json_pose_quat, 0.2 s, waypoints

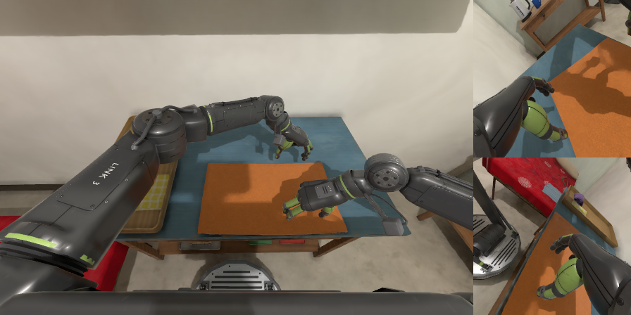R 282 -197 857, 0 0 -100, 0 100 0, 80, tips 15 -1 124, 23 94 125, 6 94 125, -10 41 66, -21 39 60. L 496 -197 857, 0 0 -100, 1 100 0, 80, tips 15 1 124, 24 -94 125, 7 -94 125, -10 -41 66, -21 -39 59. Base. Head 0 51. Camera 98 -3 1349, 62 0 -78, 0 -100 0
{"right": {"position": [0.282, -0.197, 0.857], "rotation": [0.001, -0.001, -1.000, 0.000], "gripper": 0.080, "thumb": [0.015, -0.001, 0.124], "index": [0.023, 0.094, 0.125], "middle": [0.006, 0.094, 0.125], "ring": [-0.010, 0.041, 0.066], "little": [-0.021, 0.039, 0.060]}, "left": {"position": [0.496, -0.197, 0.857], "rotation": [0.001, 0.004, 1.000, -0.002], "gripper": 0.080, "thumb": [0.015, 0.001, 0.124], "index": [0.024, -0.094, 0.125], "middle": [0.007, -0.094, 0.125], "ring": [-0.010, -0.041, 0.066], "little": [-0.021, -0.039, 0.059]}, "base": [0.000, 0.000, 0.000], "head": [0.002, 0.898]}

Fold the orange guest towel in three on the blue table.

{"right": {"position": [0.282, -0.197, 0.836], "little": [-0.021, 0.039, 0.059]}, "left": {"position": [0.496, -0.196, 0.837], "rotation": [0.001, 0.003, 1.000, -0.001], "thumb": [0.015, 0.000, 0.125]}, "head": [0.002, 0.897]}
